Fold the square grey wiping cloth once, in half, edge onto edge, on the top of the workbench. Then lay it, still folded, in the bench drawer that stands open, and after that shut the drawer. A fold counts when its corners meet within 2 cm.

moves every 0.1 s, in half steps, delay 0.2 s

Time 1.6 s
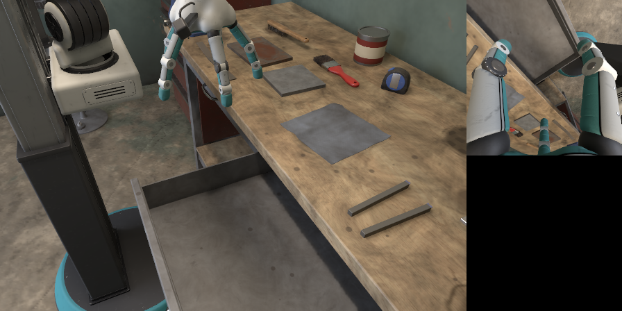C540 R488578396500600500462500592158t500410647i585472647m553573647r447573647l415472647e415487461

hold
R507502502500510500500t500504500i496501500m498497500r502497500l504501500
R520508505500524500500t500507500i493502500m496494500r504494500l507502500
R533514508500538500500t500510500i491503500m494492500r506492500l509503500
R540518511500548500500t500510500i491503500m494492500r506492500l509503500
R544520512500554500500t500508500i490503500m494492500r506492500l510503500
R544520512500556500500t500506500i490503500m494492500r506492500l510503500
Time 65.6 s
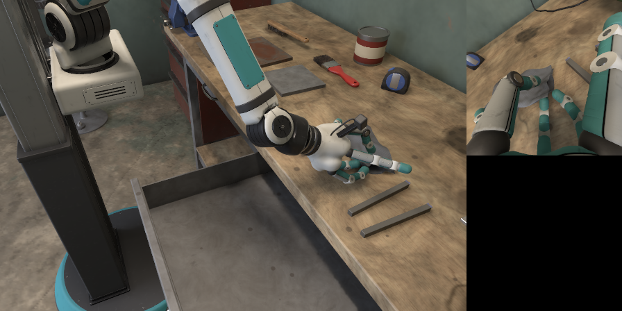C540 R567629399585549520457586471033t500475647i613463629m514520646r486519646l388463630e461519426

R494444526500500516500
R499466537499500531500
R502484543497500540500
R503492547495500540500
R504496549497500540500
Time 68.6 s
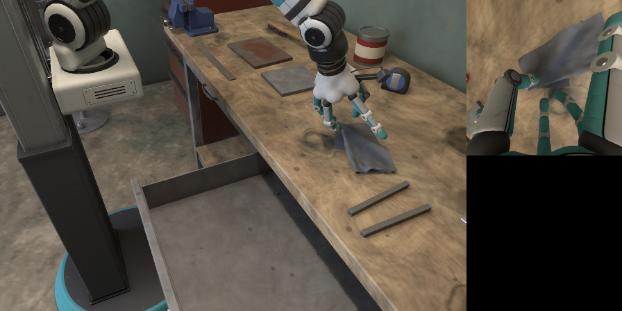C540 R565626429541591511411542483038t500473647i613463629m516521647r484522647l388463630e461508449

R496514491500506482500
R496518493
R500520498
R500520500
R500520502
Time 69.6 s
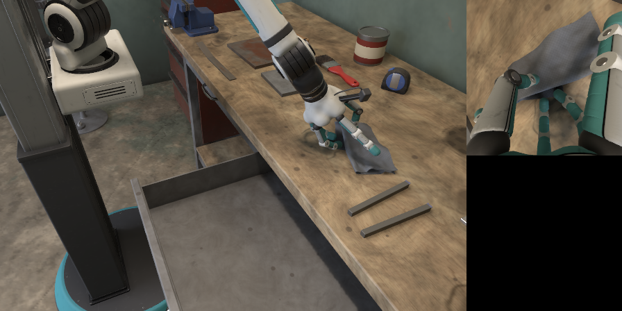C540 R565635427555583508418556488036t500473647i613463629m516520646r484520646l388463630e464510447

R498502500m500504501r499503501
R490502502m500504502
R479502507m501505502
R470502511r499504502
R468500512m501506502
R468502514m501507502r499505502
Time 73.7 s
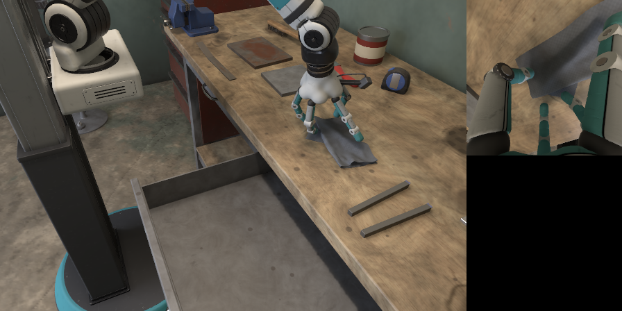C540 R555633442515598513406518473068t500458647i613463629m525534647r475533647l388463630e466511454

R506506507488498517500t500497500m502503500r498503500
R504508507486498520500t500494500m504505500r496505500
R501510506489500513500t500491500m506508500r494508500
R501512504495500505500t500491500m506508500r494508500
R498512500
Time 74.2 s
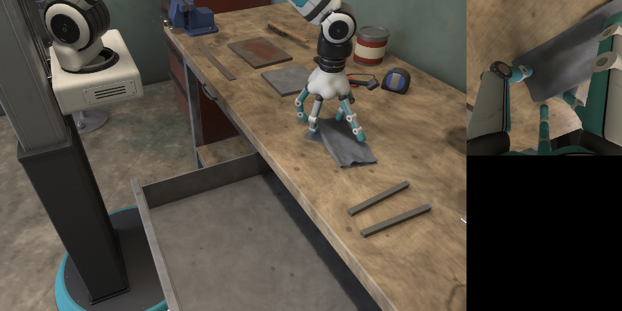C540 R557635444500600502405500470077t500453647i613463629m527538647r473537647l388463630e472516456

R498510499r498503500
R498508500m502502500
R498508500502500500500
Rt500499500m503503500
hold
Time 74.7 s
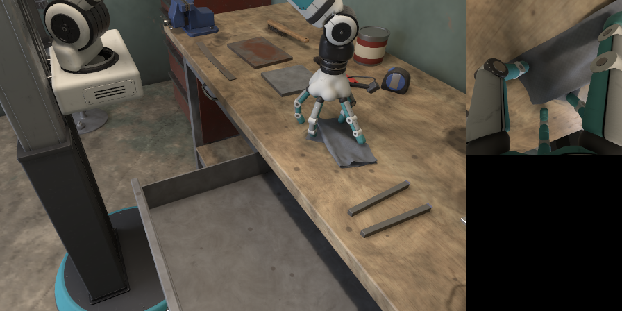C540 R557637444499600501405499470091t500446646i613463629m531543646r468544647l388463630e474518457

hold
R494506499502502500500t500495500m505505501r499502500
R492506500502506500500t500497501m504503502r500501500
R490506502502508500500t500493501m506507502r498503500
R488506503502508500500t500497501m504506502r500501500
R488508501502506500500t500494500m505510501r498503500
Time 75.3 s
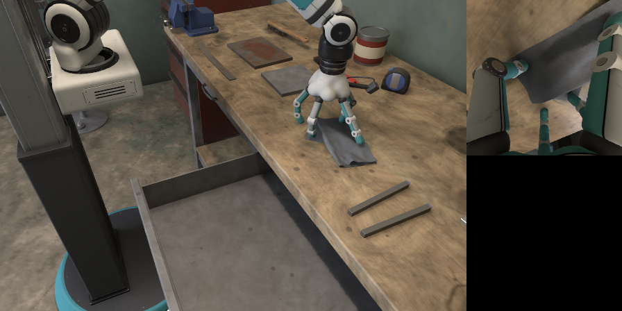C540 R556637444499600501404499474096t500443647i613463629m534543646r467545647l388463630e474517457

R488508501502506500500r499501500
R488508503502508501500t500494499m505512500r497504500
R488506503502508500500t500496499m504511500r498502500
R488506503504506499500t500494499m504511499r496505500
R490506502504506499500t500496500r498503500
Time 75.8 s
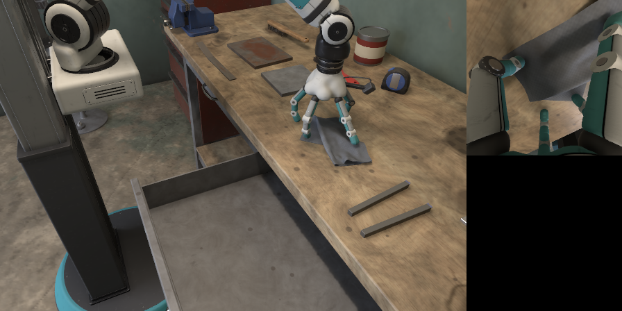C540 R555637445499600500402499480111t500435646i613463629m539552647r465549647l388463630e473516458

R490506500502506500500m503509500r496505500
R488504501502506500500t500500501m501505501r498502500
R488504503502506500500t500497501m502505500r496506500
R488504503502506500500t500499500m500501500
R488506503502506500500t500496500m501502500r497505500
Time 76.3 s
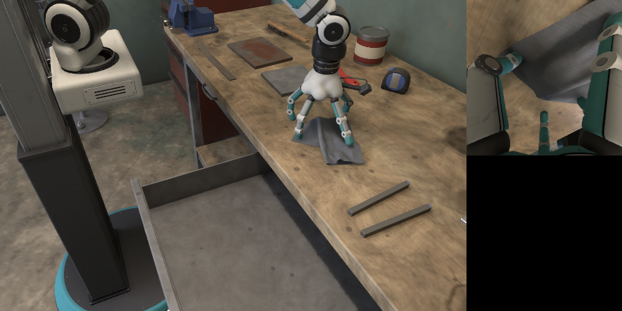C540 R553637445499600501401499484125t500430646i613463629m544562646r461553647l388463630e472515458

R490504500502506500500t500498500m499500500r498502500
R490504500502506500500t500495500m501503501r497504500
R490504502t500493499m502504500r496505499
R490504502502504501500t500493499
Rr498502500
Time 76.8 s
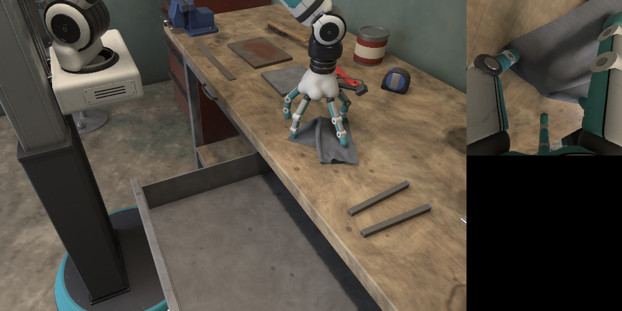C540 R551637446499600501401500489136t500425646i613463629m546564646r457559647l388463630e471514458

R496504499m499500501r499501500
hold
Rt500500501m498499501
Rt500501501m499500501
R496496499t500507502i499500501m497496501r503497501
R496484499t500511502i497501503m495493502r505493502l503501503
R498470499t500516502i494502505m492489502r508489502l505502505
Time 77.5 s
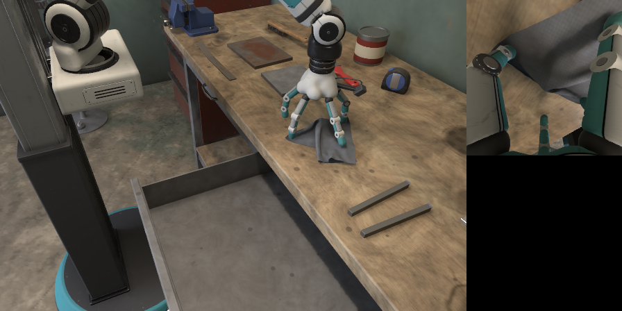C540 R551637446499600502401499490143t500420646i613463629m547566647r455562646l388463630e470514458

R498456500t500517501i492503507m491487502r509487501l507503506
R499460496t500492499i497501502m503503499r497504499l504501503
R502472491501500498500t500490498i505498495m504504498r496505498l495498495
R503484487t500493498m502503498r498503498
R501486487502498500500t500505499m497496499r503496499
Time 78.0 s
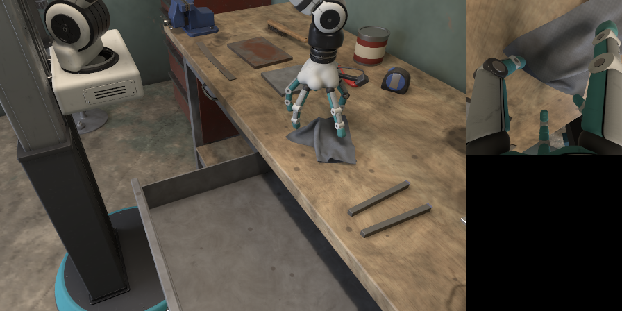C540 R551630446499600502401499490114t500436649i606466635m539554649r463551648l394466635e467511458

R502486489502498500500t500509500m495493500r505492500
R502484489t500510500m494491500r506491500
R502486489502500500500t500510500m493491500r507491500
R500486492m493491500r507491500
R500488492502500500500t500505500m494491500r507491500
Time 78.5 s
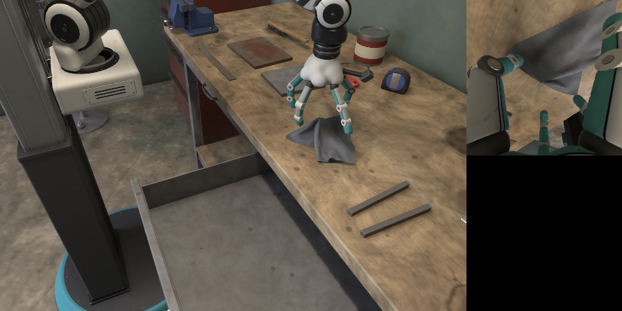C540 R552626443500600504401500489111t500435647i612463629m538552647r464549647l387463629e466510457

R500488492t500505500m494491500r507490500
R501490494t500507500m493491500r507490500
R501490494501500498500t500509500m493491500r507490500
R501492494t500510500m493490500r507490500
R499492494t500511500m493490500r507490500
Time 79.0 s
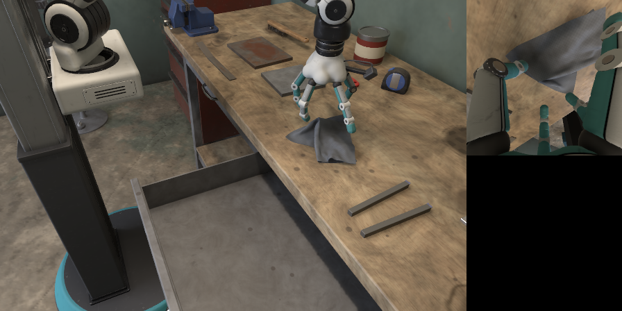C540 R552623440500600505401501489078t500447647i612463629m527538647r475534647l387463629e466510456

R499492496t500511500m493490500r503496500
R501492496t500511500m496495500r503496500
R499492496t500511500m496495500r503497500
R497494497502498500500t500506500
R497494497t500506500
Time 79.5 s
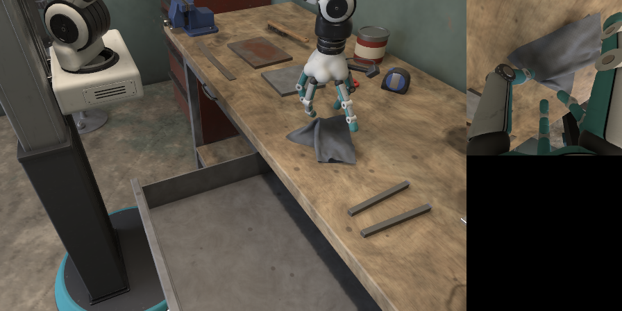C540 R553622439501600506401502489051t500463647i612463629m519525647r482525647l387463629e465509455

R499496496t500504498m497496498r502496498l500500501
R500496498t500501500m499499500r500499500
R500496498t500501500r499501500
R500494498t500501501r499501501
Rl499500499
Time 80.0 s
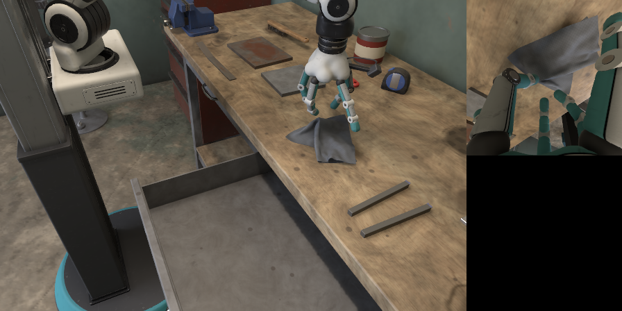C540 R553621438501600507401502488038t500471646i612463629m515521647r485521646l388463629e465509455

R498496499m500500499
hold
Rl498499498
hold
hold
R498496499l499500499
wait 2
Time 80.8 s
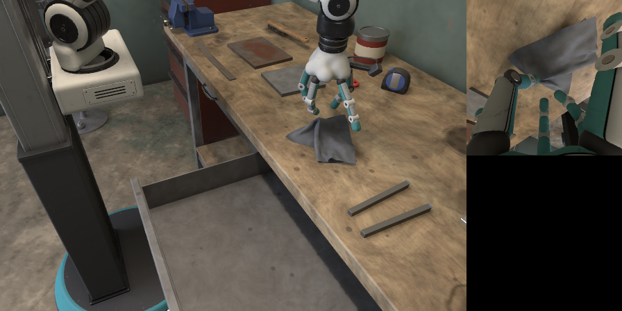C540 R553620438501600507401502488038t500473647i612463629m516522646r484522647l387463629e465509454

hold
Rl498499498
hold
hold
hold
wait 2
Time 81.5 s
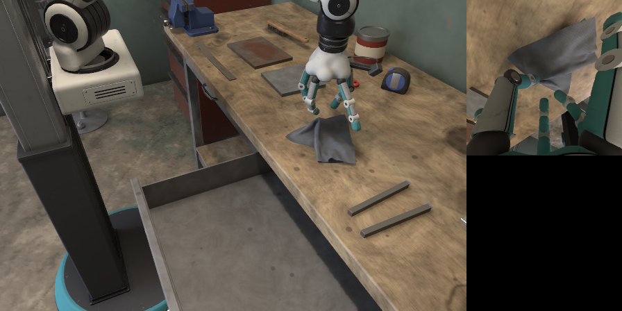C540 R553620437501600507401502488038t500473647i612463629m516522646r484522647l387463629e465509454

R498498499
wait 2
R498502511498466499500
R501506520496432499500
R502508524493414498500
R500508525493406498500
R500506527494402499500
R500508527494404499500
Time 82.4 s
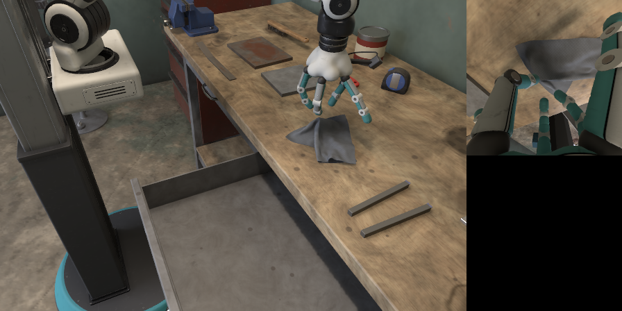C540 R554621441500600504414502449038t500473647i612463629m516522646r484522647l387463629e466510456

R500508527490404502500
R499508529489404507500
R501508529488404509500
R500508525490406509500
R499506521491422506500
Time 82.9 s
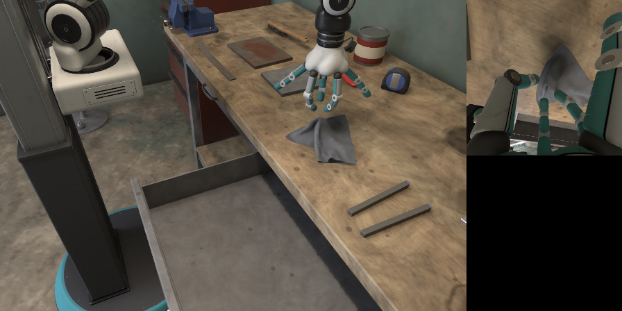C540 R554624448498600494496494400038t500473647i612463629m516522646r484522647l387463629e468511462

R500504516493444504500
R500500508496470501500
hold
hold
R498498499500500500500
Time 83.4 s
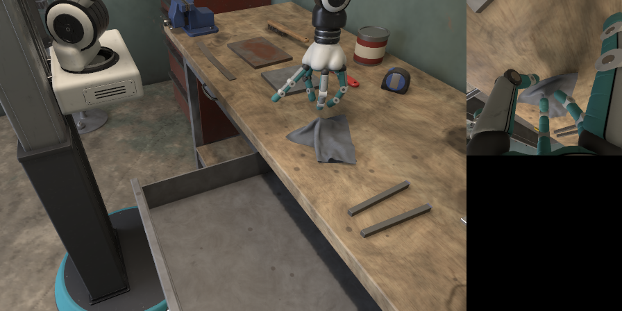C540 R555626453499599486548488413038t500473647i612463629m516522646r484522647l387463629e468511465

hold
R500500498500498500500t500499500m501501501r499501500
R504500485506486499500t500495500m503504501r497504500
R511500469510474498500t500492500m505507501r495507500
R513500460514468497500t500490500m506509500r494509500
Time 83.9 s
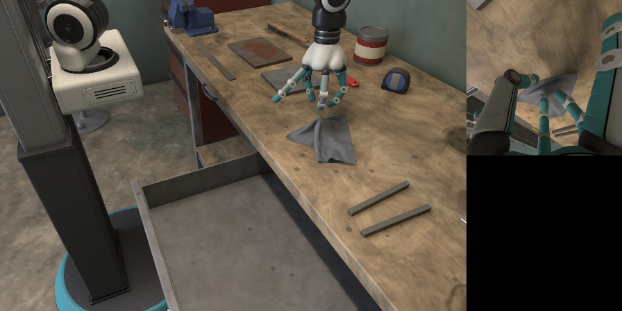C540 R555626452499599487550489414039t500472647i612463629m516522647r484522647l387463629e468511465

R515502461514464497500t500490500m506509500r494509500
R513504462514464497500
R512506464514466497500
R507520471510474498500
R506532482505484497500
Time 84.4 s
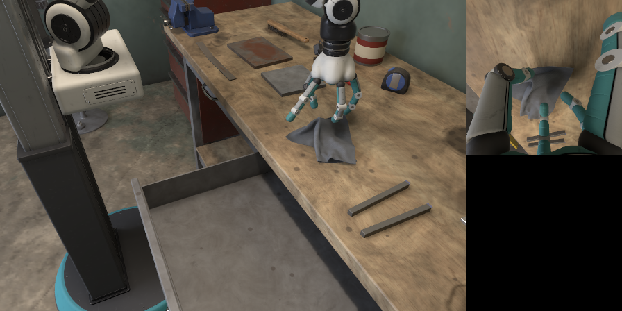C540 R560627442504600501576497435067t500459647i612463629m524534647r476533647l387463629e470514457

R502538491
R500534498
R498528500500500500500
R497522503t500499500m501500500
R497512503500502500500t500497500m502502500r498502500
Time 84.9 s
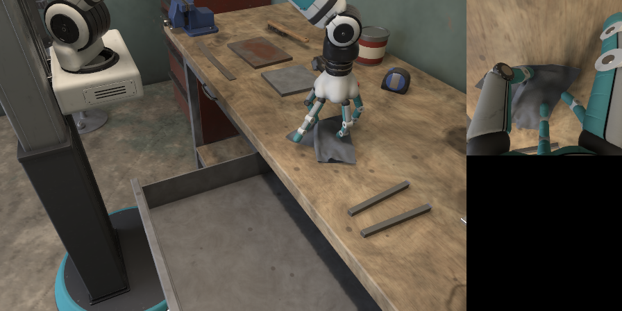C540 R561636439505600504581498441067t500458647i612463629m524534647r476534647l387463629e474518454

R497508505500504500500t500499500m501501500r499501500
R498508507500504500500t500494500m502503499r497504500
R496508509500504500500t500496500m500501499r498502500
R496506509t500492501m502503500r496505500
R496506509500504500500m501502500r498503500
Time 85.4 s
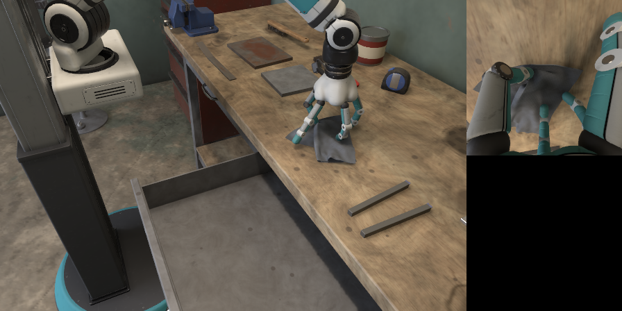C540 R561637440505600503579498439071t500457646i612463629m526536647r474536646l387463629e474519455

R496506507t500490501m503504500r496506500
R496506507t500492501m502502500r498504501
R496506507500502500500t500489501m503504500r497506501
R496506507500504500500m502502500
R496506507t500489500m503505500r496507500
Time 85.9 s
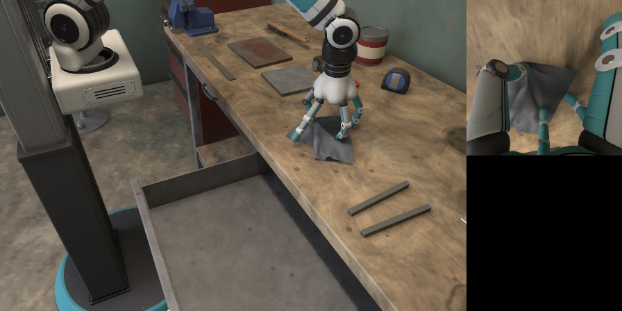C540 R561637442505600503578498437083t500450646i612463629m528539647r469541646l387463629e474518455

R496506507500502498500t500492500m502503500r497506500
R496506507501502498500t500490500m504505500r496508500
R496506507502502500500m502503500
R495506505500504500500t500488500m504505500r495510500
R496506507t500488500m503504500r494511500
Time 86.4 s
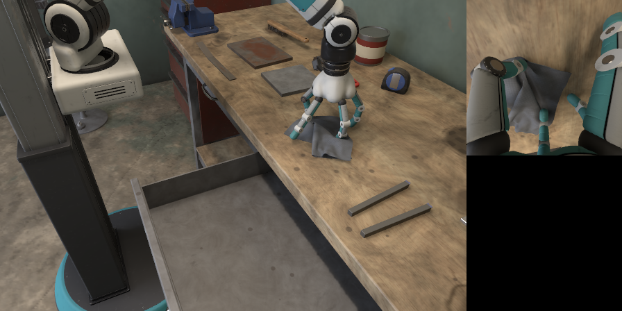C540 R561637443505600503576498435099t500441646i612463629m533545647r466546646l387463629e474518456

hold
R495506503r495509500
Rm501501500r496507501
Rt500501501i500500501m498498500r501499501l501500501
R496502501t500507501i498501503m496495500r504494501l503501502
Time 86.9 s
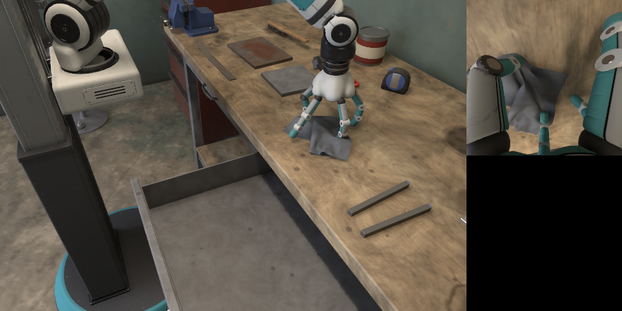C540 R561637444505600503575498434110t500435646i612463629m535549647r463551646l387463629e474518457

R494482501t500511500i494502505m494492499r506491500l506502505
R494462501500504500500t500514499m493490499r507490499l506502505
R492458502500522500500t500518497i492503506m491487498r510486498l506502505
R488470503502542501500t500518496i496502503m490486497r510486497l506502505
R488482503503556503500t500498501i510497491m501501501r499501501l493498494
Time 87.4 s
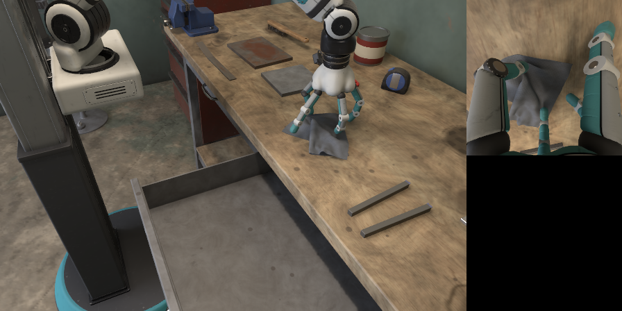C540 R560631444505600503571498429080t500452646i603466638m527538646r472539646l394465635e471515457

R490486502501562506500t500495503m502503502r498503502
R491488504501564506500t500497502m501501502r499501502
R487488505503564505500t500504501m498497501r503497501
R485488506503564505500t500505500m497496500r503496500l499500499
R486488503501564504500t500505500r503496500
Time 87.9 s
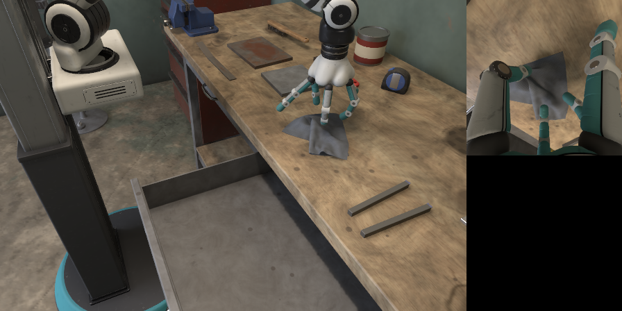C540 R557628446502600503522503402071t500456647i608465634m525534647r474535647l387463629e469513458

R489490505501564506500t500506499i504499496m497496499r503495499l501500501
R491492504503552503500t500501500i505498496m500499500r500499500l500499500
R494494501t500501500i504499496r500500499l500499500
R496496499500506500500r500501500l500501500
Ri502499498l500501500
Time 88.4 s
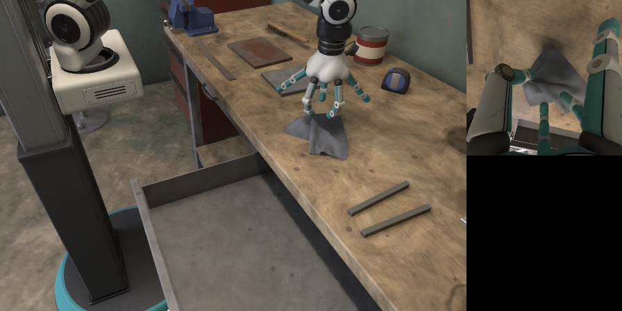C540 R555626447500600504475504403061t500461646i610464632m522531646r477531647l387463629e468512458

hold
R496496501500506500500
R494494501500524502500
R490492502501542504500
R488492503503552503500
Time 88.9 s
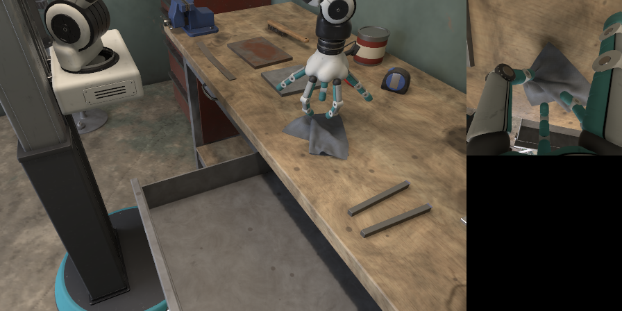C540 R554625447500600504467504406062t500461646i613463629m523531647r477532646l387464629e468511458

R489490505503554503500
R489490505501554504500
R489490505501554506500
R488490503503556505500
R488490503503554503500
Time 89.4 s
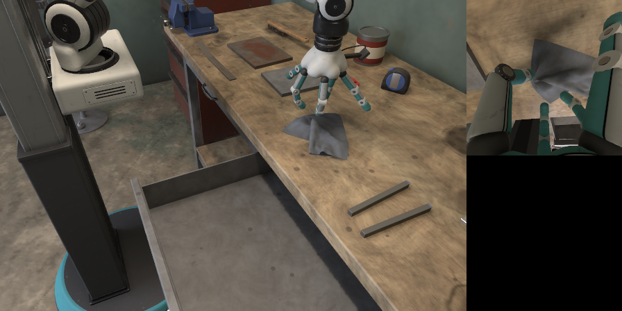C540 R552623448498600506425503434062t500461646i613463629m523531647r477532646l387464629e466509458

R488492503501546504500
R493494504501534504500
R497496503500518502500
R498496500
hold
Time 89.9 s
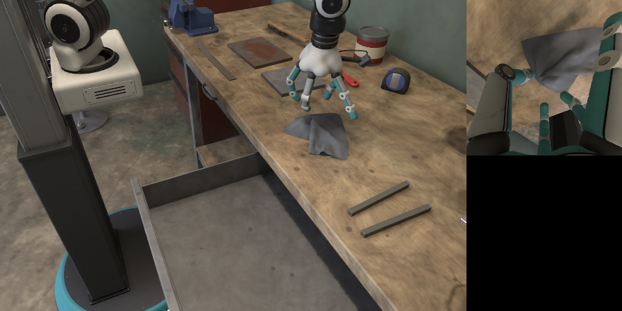C540 R550622449498600509406501465062t500461646i613463629m523531647r477532646l387464629e464508458

hold
R495514512498514499500t500502500m498498500r501498500
R489528523494528499500t500506500m496496500r503495500
R486536528492536500500t500505500m497496500r505493500
R488536526492536500500t500505500m497496500r503496500
R490532519494526499500t500505500m497496500r503496500
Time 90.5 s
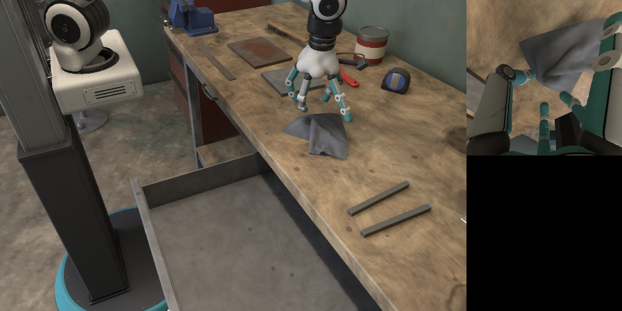C540 R549626452499600506402500478055t500465647i613463629m521529647r479529646l387464629e465508461

R494526510496516501500m497496500r502497500
R497524503498508500500t500504499i499501501m498497499r503496499l501500501
R501522496t500501500i500501500m500499500r500499500l500499500
R500522492t500503499m499498499r501498499l501500501
R500520492t500500501i501499499m500500501r500500501l500501500
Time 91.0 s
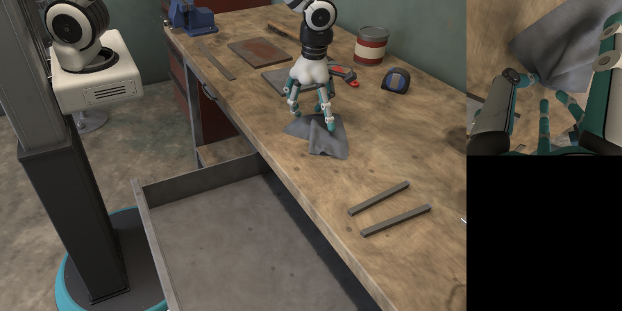C540 R547634455499600502400499496042t500472646i612464630m517524646r483523646l387463629e467510462

R499512496l500501500
Rt500498501l499500499
hold
Rt500497501
Rt500500501m500499501r501498500
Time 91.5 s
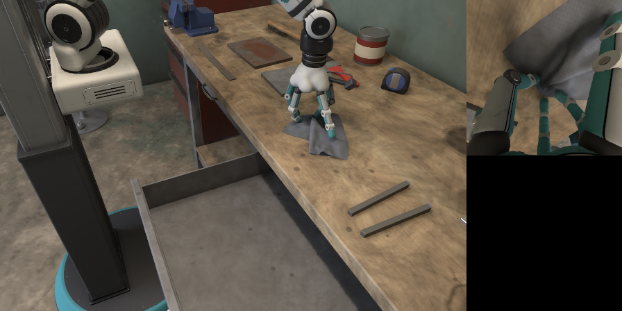C540 R548637454499600502400499496040t500473646i613463629m516523646r483523647l387464629e469512462

Rt500502500i499501501m499498500r502497499l501500501
R500504498t500506498i497501503m497495498r505494497l504501504
Rt500510496i494502505m495492497r506492496l506502505
Rt500506498i494502505m497495498r504495498l506502505
Rt500501500i494502505m499499500r501499500l506502505
Rt500502499i494502505m498498499r502498499l506502505
Ri494502505l506502505
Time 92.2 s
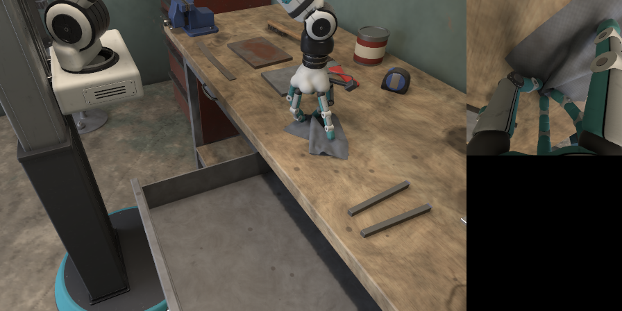C540 R548638454499600502400499496023t500481644i606465635m512516644r489515644l394466635e469512461

R498498499t500506497i494502504m497495498r504495497l506502504
Rt500508496i495502503m496494496r504493496
R500498498t500507497i496501502m496494497r504494497l503501502
R500498498i495502503l505501503
Rt500503499i494502503
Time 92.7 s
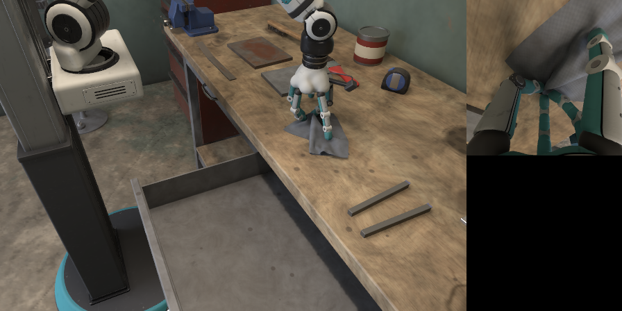C540 R548638453499600502400499496009t500488640i599468640m508511641r493510641l401468640e469512461

R498498499i494502503m498498500r502498500
R500498498t500502500i495502503l502501501
Rt500502500i495502502m498498499r502497499l502501501
R498500499t500503500m497497499r503497499
R498500499t500504499i496501502l502501501
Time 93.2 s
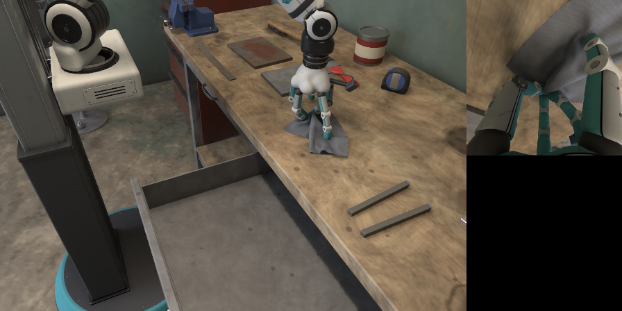C540 R548638453499600501400499496003t500491640i593470643m507508641r494507641l406470643e469512461

Rm497497498r503496498
R498500499t500505498m496496498
Rr504495497l502500501
hold
Rt500505497m496495497
Rt500506497r504494497
hold
R498498499m496495496r504494496
R500486498504500501500m495494496
R500472498509502504500t500507496r505493495
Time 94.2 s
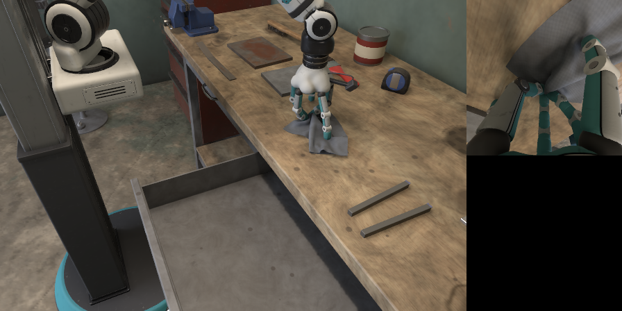C540 R548638453499600501400499496002t500492642i591470644m506508643r495507643l410470645e469512461

R502464500511502503500
R500466498509502502500
R498480499
R498492500502500501500
hold
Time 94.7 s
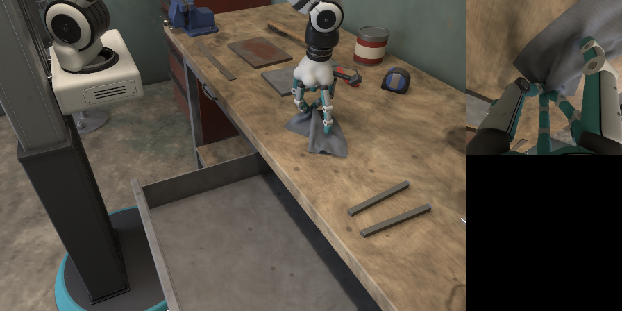C540 R549631452497600508400497497002t500493642i589471645m506508643r495507643l410470645e467510460

hold
hold
R499482494512502497500
R500464490526502496500
R497458488531504492500
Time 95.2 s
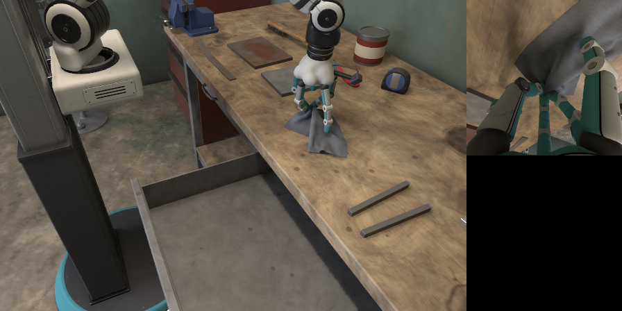C540 R549629453497599512400497498002t500493642i589471645m506508643r495507643l410470645e467510459

R498462490528506489500
R496466493528508487500
R496468493525508484500
R496470491522508482500
R496474493521508485500
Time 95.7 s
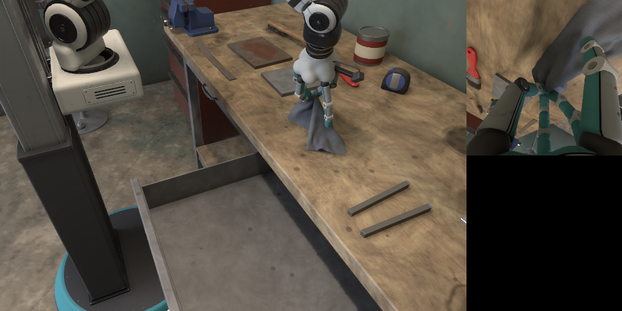C540 R549620451507594535400506503002t500493642i589471645m506508643r495507643l410470645e462507453

R497484497
R498496499503502497500
hold
R496498501
hold
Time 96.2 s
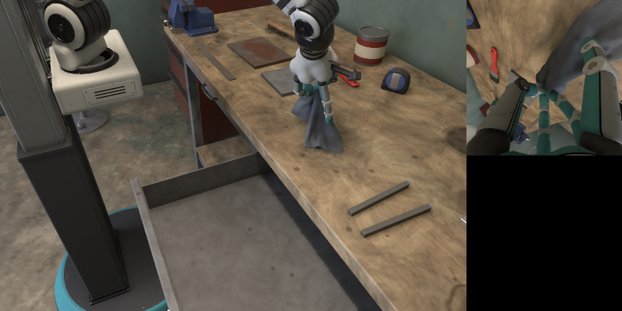C540 R549616450517588544401515509002t500493642i589471645m506508643r495507643l410470645e458505450

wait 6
R498498500501502498500
R500500500503508489500
R504500499503516479500
R503500497504522472500
R501500498504522472500
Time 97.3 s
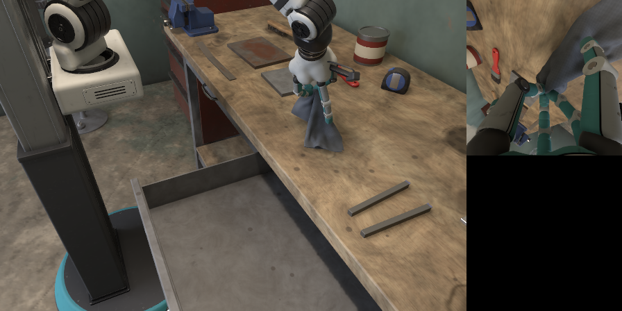C540 R550616450523586545403520513002t500493642i589471645m506508643r495507643l410470645e456503451

R502502500504522472500
R502502501504522472500m495494496
R498504500501522471500
R496504501501520471500
R491510504497518472500
